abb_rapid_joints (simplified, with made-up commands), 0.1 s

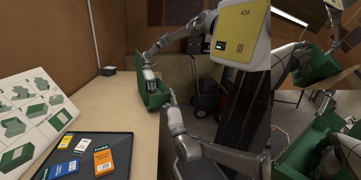R joints 23 71 -50 108 -79 50 113, 408 -249 869, 0 1 -100, 1 100 1, 61, tips 12 12 134, 25 89 136, 6 90 135, -12 90 131. L joints 31 42 -91 97 25 54 9, 388 -19 875, 3 -96 -29, -1 29 -96, 0, tips 31 -105 101, 29 -155 105, 6 -37 82, -11 -34 77. Torso joints 785. Camera 636 527 1263, -14 -89 -43, -98 17 -4
T_ROB_R: MoveAbsJ [23.3,71.3,-50.2,108.5,-78.5,50.1,112.6], v10, fine, tool0;
T_ROB_R: g_MoveTo 61.4;
T_ROB_R: Set_thumb [12.3,12.0,134.0];
T_ROB_R: Set_index [25.1,89.5,135.7];
T_ROB_R: Set_middle [6.4,89.8,135.5];
T_ROB_R: Set_ring [-11.6,90.0,131.5];
T_ROB_L: MoveAbsJ [31.2,42.5,-90.8,97.0,25.4,53.8,8.9], v10, fine, tool0;
T_ROB_L: g_MoveTo 0.0;
T_ROB_L: Set_thumb [30.6,-105.1,100.5];
T_ROB_L: Set_index [29.0,-154.8,104.6];
T_ROB_L: Set_middle [5.6,-37.3,82.3];
T_ROB_L: Set_ring [-10.7,-33.7,76.8];
Set_torso [785.3];

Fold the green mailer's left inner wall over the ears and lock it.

T_ROB_R: MoveAbsJ [23.0,70.6,-50.6,107.4,-78.6,50.1,111.8], v50, fine, tool0;
T_ROB_R: g_MoveTo 59.2;
T_ROB_R: Set_thumb [12.3,15.4,134.0];
T_ROB_R: Set_index [25.2,89.5,135.7];
T_ROB_R: Set_middle [5.7,92.4,137.0];
T_ROB_R: Set_ring [-11.5,90.1,131.5];
T_ROB_L: MoveAbsJ [29.7,38.8,-91.2,91.2,25.0,61.5,8.5], v300, fine, tool0;
T_ROB_L: Set_thumb [30.1,-104.5,101.5];
T_ROB_L: Set_index [29.2,-154.8,104.9];
T_ROB_L: Set_middle [5.6,-37.3,82.5];
T_ROB_L: Set_ring [-10.9,-33.8,77.3];
